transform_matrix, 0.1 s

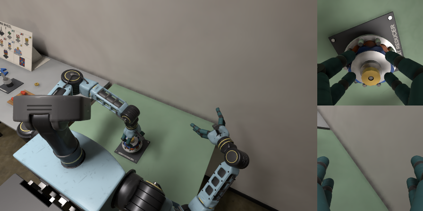R 518 -278 314, 66 72 -20, 72 -55 42, 112, tips 19 -66 131, 19 66 131, -19 66 131, -19 -66 131. L 366 34 98, 0 1 -100, -95 32 0, 41, tips 18 29 131, 19 -28 131, -19 -30 131, -19 30 131. Base. Camera -54 -334 997, 59 31 -75, 50 -87 3
right matrix: -0.196 0.723 0.662 0.518 0.425 -0.546 0.722 -0.278 0.884 0.423 -0.201 0.314; gripper: 0.112; thumb: 0.019 -0.066 0.131; index: 0.019 0.066 0.131; middle: -0.019 0.066 0.131; ring: -0.019 -0.066 0.131
left matrix: -0.324 -0.946 -0.001 0.366 -0.946 0.324 0.005 0.034 -0.005 0.003 -1.000 0.098; gripper: 0.041; thumb: 0.018 0.029 0.131; index: 0.019 -0.028 0.131; middle: -0.019 -0.030 0.131; ring: -0.019 0.030 0.131
base: 0.000 0.000 0.000

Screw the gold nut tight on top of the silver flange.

right matrix: -0.197 0.723 0.662 0.518 0.426 -0.546 0.722 -0.278 0.883 0.424 -0.200 0.314
left matrix: 0.319 -0.948 -0.001 0.377 -0.948 -0.319 -0.003 0.034 0.002 0.002 -1.000 0.097; gripper: 0.042; index: 0.019 -0.029 0.132; middle: -0.019 -0.029 0.131; ring: -0.019 0.029 0.131
